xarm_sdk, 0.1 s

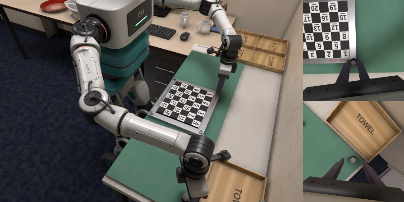R 562 -467 74, 0 0 -100, 57 -82 0, 76. L 524 88 55, 0 -2 -100, -11 99 -2, 26. Base. Camera 586 -760 788, -32 62 -72, 89 45 -1
right.set_servo_cartesian([562.0, -466.7, 74.5, 179.9, 0.0, 34.9])
right.set_gripper_position(503)
left.set_servo_cartesian([523.7, 87.7, 55.0, -179.1, 0.0, -173.9])
left.set_gripper_position(172)
base.move(0.0, 0.0, 0.0)

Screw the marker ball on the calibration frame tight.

left.set_servo_cartesian([523.8, 87.6, 55.0, -179.1, 0.0, -193.4])
left.set_gripper_position(148)
base.move(-0.1, 0.0, 0.0)
